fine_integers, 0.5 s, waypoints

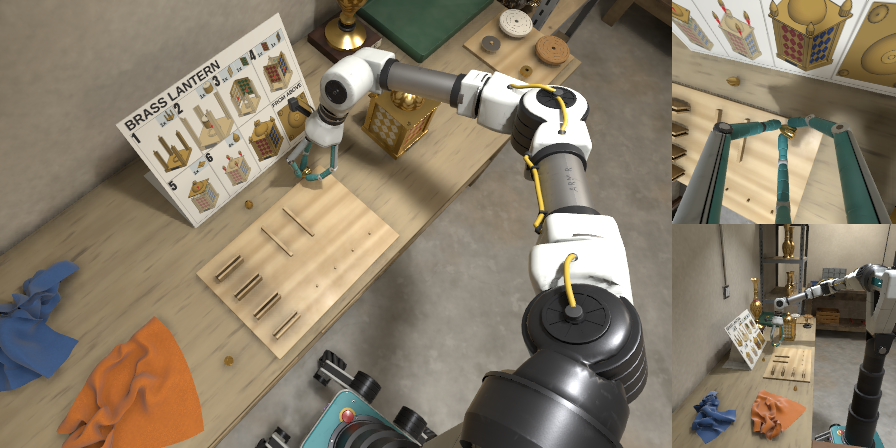R 535 -397 838, 11 26 -96, -37 -88 -28, 15, tips 0 -12 198, 13 6 199, -14 6 199. Base. Camera 231 21 1808, 16 -34 -93, -80 -60 9
53535,-39685,83820,-28028,5665,-811,1459,0,-1177,19805,1306,563,19913,-1385,599,19929,0,0,0

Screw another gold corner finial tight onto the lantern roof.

50872,-40722,82999,-27042,-2706,613,42,0,-1009,19729,426,427,19633,-434,363,19635,2,-8,-1
